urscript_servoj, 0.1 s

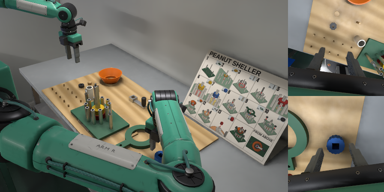R joints 77 72 -87 117 -98 84 -138, 485 -373 54, 0 0 -100, 8 -100 0, 59. L joints 117 44 -116 105 107 -79 56, 569 222 190, 0 -1 -100, 1 -100 1, 51. Torso joints 626. Camera -71 -777 723, 63 55 -54, 66 -75 1
servoj([1.3478, 1.2524, -1.5132, 2.0489, -1.7041, 1.4622, -2.4153]) # right
rq_move(117) # right
servoj([2.0436, 0.7624, -2.0251, 1.8374, 1.8733, -1.3723, 0.9743]) # left
rq_move(137) # left
set_torso([0.626])

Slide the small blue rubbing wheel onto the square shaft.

servoj([1.3427, 1.2498, -1.5153, 2.0454, -1.7076, 1.4572, -2.4244]) # right
rq_move(126) # right
